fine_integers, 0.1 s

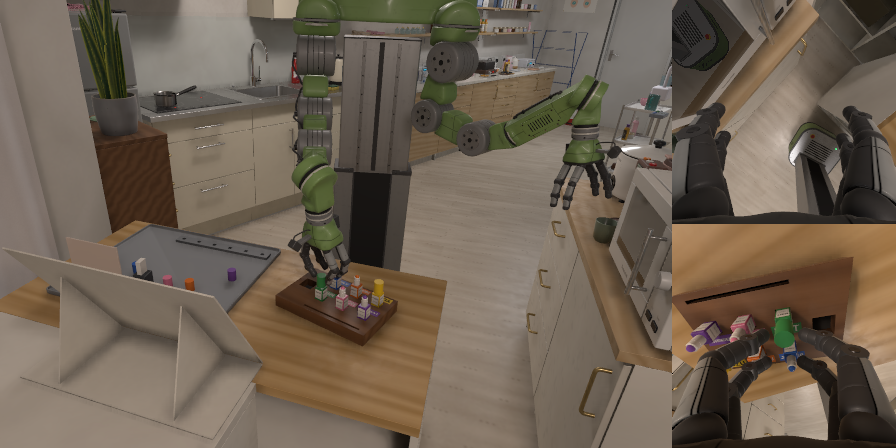R 566 -121 98, -13 12 -98, -66 -76 0, 31, tips 18 -23 147, 18 24 147, -18 23 146, -18 -23 146. L 391 510 253, 15 15 -98, 46 -89 -6, 126, tips 18 74 147, 18 -74 147, -18 -74 147, -18 74 147. Base. Camera 1491 -75 672, -90 -3 -43, -5 100 4
56603,-12091,9807,-28724,10720,2505,3133,1824,-2328,14666,1842,2404,14661,-1842,2310,14642,-1842,-2315,14647,39076,50987,25304,-29385,-7041,-2715,12610,1842,7400,14658,1842,-7407,14654,-1842,-7407,14654,-1842,7407,14654,0,0,0

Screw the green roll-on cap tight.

56159,-12795,9805,-30880,3505,2651,3143,1823,-2320,14716,1842,2450,14693,-1842,2271,14646,-1842,-2297,14654,39058,50995,25304,-29374,-7037,-2716,12610,1842,7400,14657,1842,-7408,14653,-1842,-7408,14653,-1842,7407,14654,-8,1,2
